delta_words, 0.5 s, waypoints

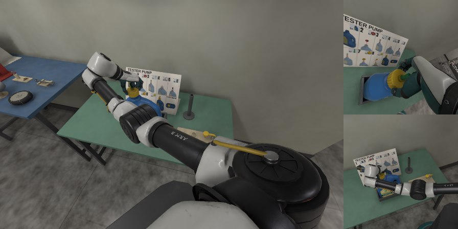R -205 470 572, 1 100 1, 75 -1 67, 53, tips 17 9 125, 24 78 125, 6 77 125, -10 43 56, -22 42 50. Base. Head -36 49. Camera 804, 0 76 65, 100 -1 0

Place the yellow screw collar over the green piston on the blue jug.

R right 0 open 8t500495500i500504500m501505500r500499500l500500500 B500500500
